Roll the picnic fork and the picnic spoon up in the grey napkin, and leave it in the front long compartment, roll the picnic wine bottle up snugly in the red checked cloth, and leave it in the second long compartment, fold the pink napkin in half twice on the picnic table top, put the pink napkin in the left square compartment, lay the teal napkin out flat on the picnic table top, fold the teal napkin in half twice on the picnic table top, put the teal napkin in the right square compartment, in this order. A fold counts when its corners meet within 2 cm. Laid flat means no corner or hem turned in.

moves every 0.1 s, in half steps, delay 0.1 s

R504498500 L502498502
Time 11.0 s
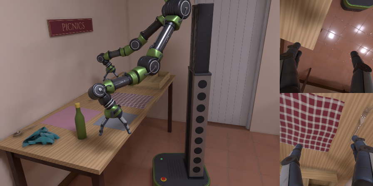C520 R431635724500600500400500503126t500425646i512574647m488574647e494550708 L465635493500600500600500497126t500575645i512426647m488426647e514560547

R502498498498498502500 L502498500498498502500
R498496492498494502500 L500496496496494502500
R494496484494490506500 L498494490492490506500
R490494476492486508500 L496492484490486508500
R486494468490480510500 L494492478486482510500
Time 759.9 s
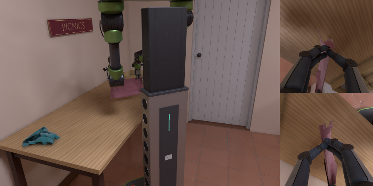C520 R491624713495599511534512407000t500495645i512502646m488506647e550590623 L439624692495599512460487591000t500508644i512496647m488496646e461590587

R498496522 L496498520
hold
L498498504
R500498500
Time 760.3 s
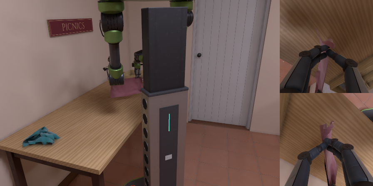C520 R491624717496599512534513407000t500495645i512502646m488506647e549589625 L439624696495599512459486590000t500508644i512496647m488496646e460589589

hold
hold
hold
hold
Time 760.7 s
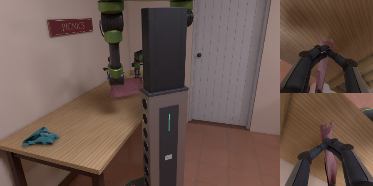C520 R491624717496599512534513407000t500495645i512502646m488506647e549589625 L439624696495599513459486590000t500508644i512496647m488496646e460589589

hold
hold
hold
hold
hold
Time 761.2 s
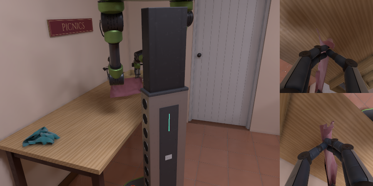C520 R491624717496599512534513407000t500495645i512502646m488506647e549589625 L439624696495599513459486590000t500508644i512496647m488496646e460589589

hold
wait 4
B503502501
B510510506
B519519511
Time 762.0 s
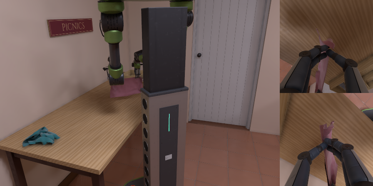C520 R490623717495599512535513407000t500495645i512502646m488506647e547589627 L438623696494599513459486590000t500508644i512496647m488496646e458589590

B522523513
B518519511
hold
hold
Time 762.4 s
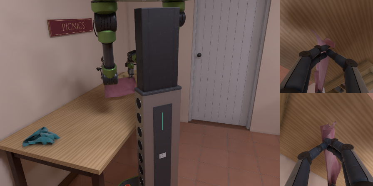C520 R471624721496599512538513408000t500495645i512502646m488506647e535589631 L420625698495599512456487589000t500508644i512496647m488496646e447589592

hold
hold
hold
hold
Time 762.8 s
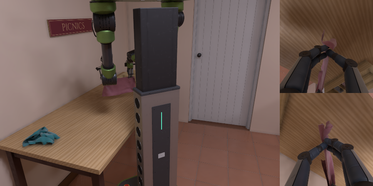C520 R476623719495599512538514408000t500495645i512502646m488506647e536589630 L425623697494599513456486589000t500508644i512496647m488496646e448589591

L486506504500500498500
hold
hold
hold
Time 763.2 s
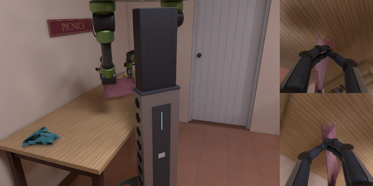C520 R473624721495599512538513408000t500495645i512502646m488506647e535589631 L422624698495599512456487589000t500508644i512496647m488496646e448589591

hold
hold
hold
R498500500 L498500500
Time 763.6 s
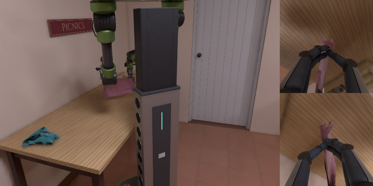C520 R474623720495599512538513408000t500495645i512502646m488506647e536589631 L423623697494599513456486589000t500508644i512496647m488496646e448589591

L500500498500498500500
R500500498 L502498498500494500500
R502500498500502500500 L502500498500488502500
R500502502500504500500 L500500500500480502500
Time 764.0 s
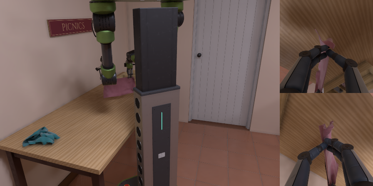C520 R473624720495599512538513408000t500495645i512502646m488506647e536589631 L423624698494599512455486588000t500508644i512496647m488496646e448589592

R498504506500504502500 L498504504502472502500
R496504508500504502500 L498504506502468504500
R498506506500504502500 L498506506502466504500
R498504506500506500500 L500506504500466504500
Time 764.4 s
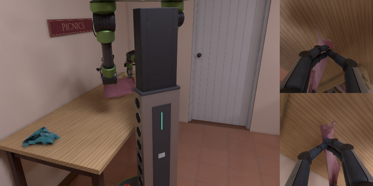C520 R473625721495599512536513407000t500495645i512502646m488506647e535589632 L422624699491599512442485580000t500508644i512496647m488496646e449588594

R498506504500506500500 L500504504500466504500
R498504504500506500500 L500504504500466504500
R500504504 L498504504500468504500
R500502504502504502500 L498504504500474502500
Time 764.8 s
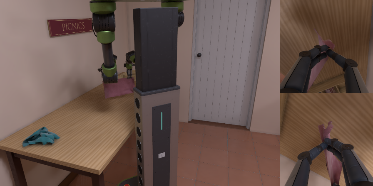C520 R472626722495599512533513406000t500495645i512502646m488506647e534588632 L422626700487599510428484567000t500508644i512496647m488495646e450587597

L498500502502480502500
R500500502 L498500500
R500498500500502500500
L500498498500498500500
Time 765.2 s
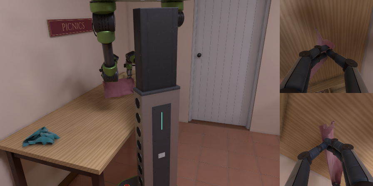C520 R472626723494599513531514406000t500495645i512502646m488506647e534588633 L422626700485598509421483559000t500508644i512496647m488495646e450586599

R502498498
hold
hold
hold
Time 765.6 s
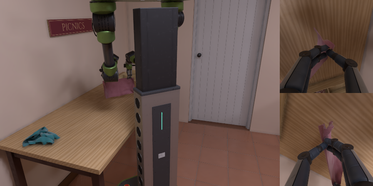C520 R472626723495599512531513406000t500495645i512502646m488506647e534588633 L422626700485598509421483558000t500508644i512496647m488495646e450586600

hold
hold
hold
hold
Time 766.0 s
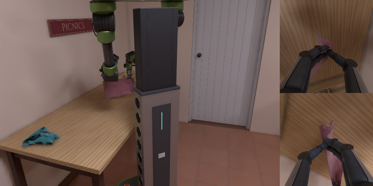C520 R472626723495599512531514406000t500495645i512502646m488506647e534588633 L422626700485598509421483558000t500508644i512496647m488495646e450586600

hold
hold
hold
hold
hold
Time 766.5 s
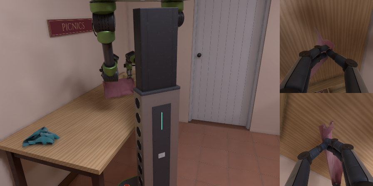C520 R472626723495599512531513406000t500495645i512502646m488506647e534588633 L422626700485598509421483558000t500508644i512496647m488495646e450586600

hold
R502502498500498500500 L498502494500504498500
R504506496 L500508492500510496500
R506512492500496500500 L500512490502518494500
R508516488502496500500 L502516488504524492500
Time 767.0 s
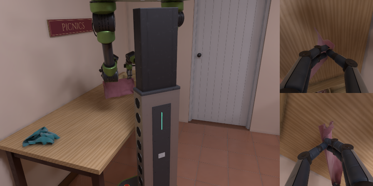C520 R472627723495599512532513406000t500495645i512502646m488506647e534589632 L422627700487599510423484562000t500508644i512496647m488495646e450587598

R510518482502496500500 L504518482504526492500
R514518476502496500500 L506518476504526492500
R514516470504496502500 L510518468504522496500
R516514466 L514516464504518500500
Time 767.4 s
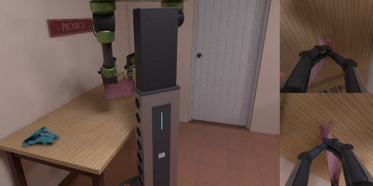C520 R474630720494599513534515407000t500495645i512502646m488506647e537590629 L423630697493599513432486572000t500508644i512496647m488495646e449589592

R518514460504500502500 L518514460504514502500
R522514460504500502500 L520514458504514504500
R522516460504500502500 L520516460504512504500
R522516462506500502500 L520518462504510504500
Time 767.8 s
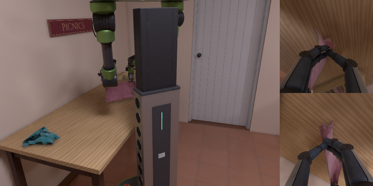C520 R477633713493598516534517408000t500495645i512502646m488506647e542592622 L426633691492598516438483577000t500508644i512496646m488495646e451592583

R518518464506500502500 L518520462506508504500
R516518464506500504500 L516520462506506504500
R516520464506500504500 L516520462506504504500
R516520466508500504500 L516520464506504504500
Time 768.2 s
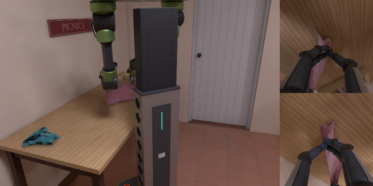C520 R479636707491598519534521408000t500495645i512502646m488506647e547593616 L429636685491598519441479578000t500508644i512496646m488495646e452593575

R516522466 L516522464506502502500
R516524466506500502500 L514522466506502502500
R516526466506500502500 L514524466506500502500
R516528468506500502500 L514526468506500504500
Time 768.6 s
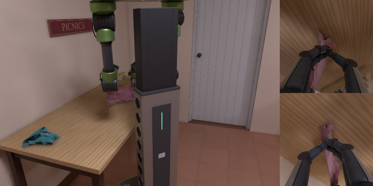C520 R482640702490597523533525409000t500495645i512502646m488506647e552594610 L431640680490597523443476578000t500508644i512496646m488495646e452594567

R516528468506500504500 L514528466506500504500
R516530466506500504500 L514526468506500502500
R514528466506500504500 L514528468506500502500
R514528466506500502500 L514528468506500502500
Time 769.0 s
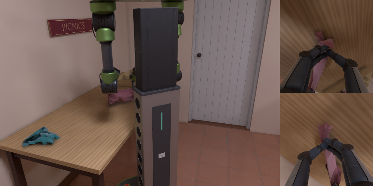C520 R484645697488596526533529410000t500495645i512502646m488506647e557594605 L433645674488596526443472577000t500508644i512496646m488495646e453594560

R514528468506500502500 L514530468506500502500
R514530470506500502500 L514530468506500502500
R514530470506500502500 L514530468506500502500
R514530472506500502500 L514530468506500502500
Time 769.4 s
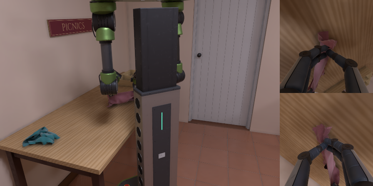C520 R486650692487595529532532411000t500495645i512502646m488506647e561593601 L435650669487595529443469576000t500508644i512496646m488495646e453593554

R516530472506500502500 L514530470506500502500
R516530470 L514530470504500502500
R516530470504500502500 L512528470504500504500
R516530468504500504500 L512528468504500504500
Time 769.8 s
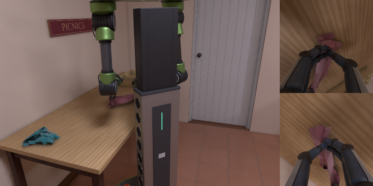C520 R488655687486594532532535412000t500495645i512502646m488506647e565592598 L437655665486594532444466575000t500508644i512496646m488495646e452593549

R514528470506500504500 L514528466506500502500
R516530468 L514528468506500502500
R516528470504500502500 L514528468
R516528470504500502500 L512530470504500502500
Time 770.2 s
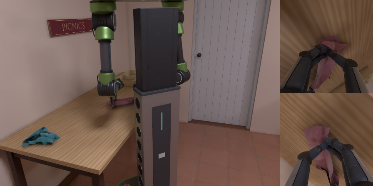C520 R491660683484593534531538413000t500495645i512502646m488506647e569591596 L440660660484593534444463574000t500508644i512496646m488495646e451592545

R514530468504500502500 L514530470
R514530468504500502500 L514528470504500502500
R512526470 L516526470
R514524470504500500500 L514524472
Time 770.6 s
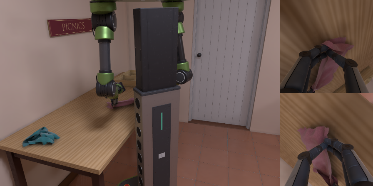C520 R493665678483592536531540414000t500495645i512502646m488506647e573591595 L442665655483592536445461574000t500508644i512496646m488495646e450591542

R514520474502500500500 L514520476502500500500
R512518478 L510518478
R510514484 L510514482
R508512488 L508510488
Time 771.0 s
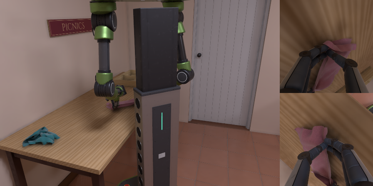C520 R494668674483591537531541414000t500495645i512502646m488506647e575590594 L444668651483591537445460573000t500508644i512496646m488495646e448591540

L506504492
L502502496
R502500498
hold
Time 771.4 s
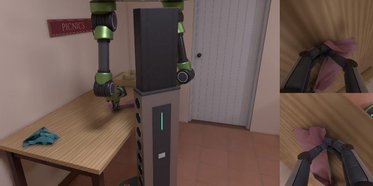C520 R495669673483591537531540414000t500495645i512502646m488506647e575590594 L444669651484591537445460573000t500508644i512496646m488495646e448590539

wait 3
Rt500510495i500495498m500490496 Lt500493497
Rt500502497i500502499m500497497 Lt500499499i500500498m500500498
Rt500490500i500513501m500509499 L500498498t500509501i500489500m500490500
Rt500484500i500518501m500515499 Lt500514501i500483500m500484500
R500498498t500483501m500516500 Lt500515502i500483501m500484501
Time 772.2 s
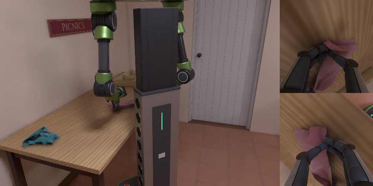C520 R495669673484591537531540414007t500488645i512511646m488512646e575590594 L444669650483591537445460573008t500514644i512489646m488488646e448590539

Rt500490501m500510501 Lt500508501i500490501m500490501
hold
Rt500499500i500502500 Li500499500
hold
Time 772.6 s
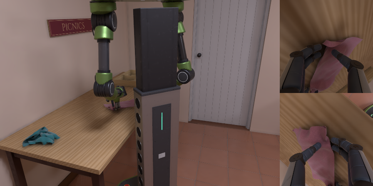C520 R495669673483591537531540414026t500478646i512520647m488522647e576590594 L444669650484591537445460573026t500522645i512479647m488479647e448590539

R500500498 L500500498
R502500496 L502500494
R504498492 L502498492
R506496490 L504498488
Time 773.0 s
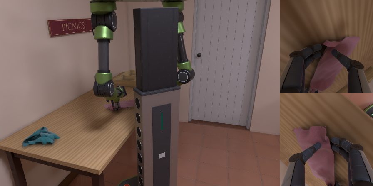C520 R495669672484591537531540414027t500478645i512521647m488522647e576590594 L444669650484591537445460573026t500522645i512479647m488479647e448590539

R506496488 L506496486
R506494484 L506496484
R508490480 L508492480
R510486478 L510488478
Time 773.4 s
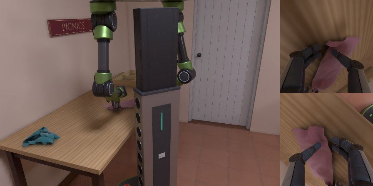C520 R496668670483591537531541414027t500478645i512521647m488522647e578589594 L445668647483591537445460573026t500522645i512479647m488479647e447590537

R510480476 L512482476
R510476478 L510476476
R508474484496500498500 L506474482496500500500
R504474494492500496500 L502470492492500498500
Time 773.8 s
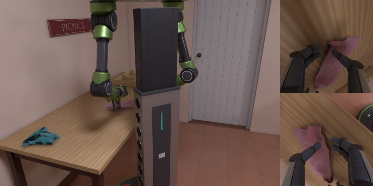C520 R498665667484592537531540414027t500478645i512521647m488522647e582588593 L447664644483592537445461574026t500522645i512479647m488479647e444588533

R500472502490500496500 L500470502490502496500
R496470508488500496500 L496470508488502494500
R494468512488500494500 L494470512488504494500
R490464514488498494500 L492468516488504494500
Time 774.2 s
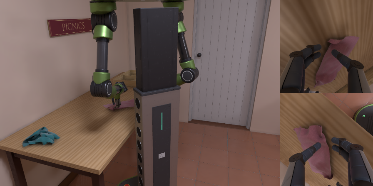C520 R498660667486594531532534411027t500478645i512521647m488522647e581588591 L446660644486594531445467576026t500522645i512479647m488479647e446589533

R490464520488498494500 L492466520488504496500
R488464524488500494500 L490464526486504496500
R488464530488500494500 L486462532486502496500
R484460534488500494500 L482462536486502494500
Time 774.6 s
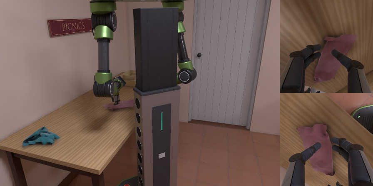C520 R496654671489596524533526409027t500478645i512521647m488522647e576589592 L445654648489597524446474580026t500522645i512479647m488479647e449590537

R480458540486500494500 L481460544488502494500
R477458544488500494500 L479460546488504496500
R477460544488500494500 L479462546490504496500
R480466540490500496500 L480468540490502496500
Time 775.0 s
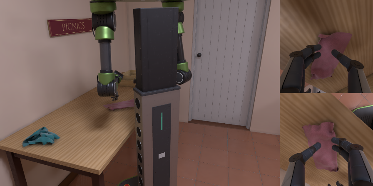C520 R492648678492598517534518408027t500477645i512521647m488522647e568592596 L442648656492598517446482582026t500522645i512479647m488479647e452592546

R484472532492500496500 L482474532
R490480524 L488480524494500498500
R494486514
L498492506
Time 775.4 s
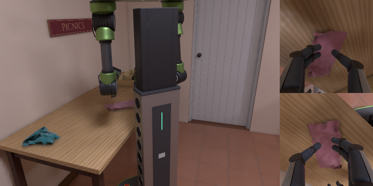C520 R490644683494599513534514407027t500477645i512521647m488522647e563593600 L439644661494599513446486583026t500522645i512479647m488479647e453593552

hold
hold
hold
R500502498 L500502498
R502512498e500512500 L500512498e500512498
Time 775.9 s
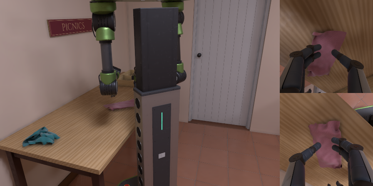C520 R490644683494599513534515407027t500477645i512521647m488522647e562593600 L439644661494599513446486583026t500522645i512479647m488479647e453593553

R502528498e500528500 L500528498e500528498
R502546498e500544500 L502546498e500544498
R500560498e500552500 L502560498e500552498
R500562498e500554500 L502562498e500554498
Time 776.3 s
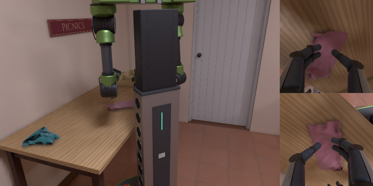C520 R490650683494599513534514407027t500477645i512521647m488522647e562599600 L439651661494599513446486583026t500522645i512479647m488479647e453599553

R500558498e500554500 L500558498e500554498
R500552498e500554500 L500552498e500554498
R502550498e500554500 L500550498e500554498
R502542498e500554500 L502542498e500554500
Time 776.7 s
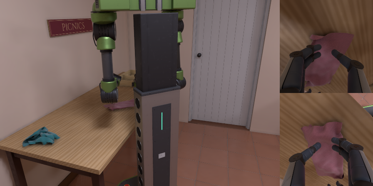C520 R490660683494599513534515407027t500477645i512521647m488522647e562608600 L439661661494599513446486583026t500522645i512479647m488479647e453608553

R502528498e500542500 L502528498e500542500
hold
hold
R500500498
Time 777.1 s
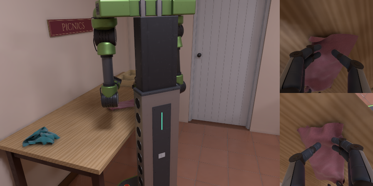C520 R490663683494599513534515407027t500477645i512521647m488522647e562613600 L439664661494599513446486583026t500522645i512479647m488479647e453613553

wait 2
R498502494t500494500i500506500m500505500 L504502496500502500500t500506500i500494500m500494500
R496504488498498500500 L510504492
R496508480 L520506488498504500500
R496510474498498498500 L526508484498506500500
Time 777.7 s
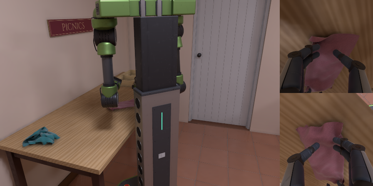C520 R490664682494599513535514407037t500472645i512526647m488526647e563613600 L440665660494599513447486584037t500527645i512474647m488474647e453613552

R496512470496498498500 L528510482498508500500
R498512468496498498500 L526512480496510498500
R502514470496498498500 L522514480496510498500
R504514474496498498500 L516516480496510498500
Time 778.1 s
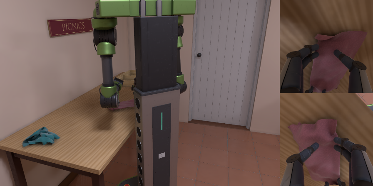C520 R489666677495599511536512408038t500472645i512527647m488527647e564613599 L445667657495599511451488587038t500528645i512473647m488473647e452613549

R506514480496498498500 L510516480496510498500
R508514484496498498500 L504516480496508498500
R512514488 L496514482498506500500
R514514492 L490514482498504500500
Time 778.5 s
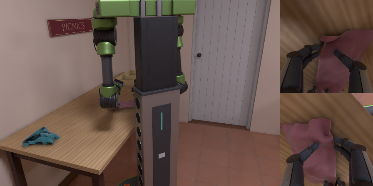C520 R490669674496600508537509408038t500472645i512527647m488527647e566612599 L446670654496600509456490589038t500528645i512473647m488473647e452612547

R520514498498500500500 L484512482
R524512502 L478508482
R528510506 L474506482
R528506506 L474502484
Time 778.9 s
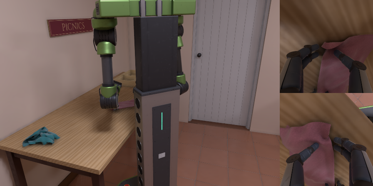C520 R494671674496600507537508408038t500472645i512527647m488527647e567612597 L442671651497600508457491590038t500528645i512473647m488473647e453612545

R526502508 L474500486
R522500508 L478500488
R518498508 L482500490
R514500506 L486500492
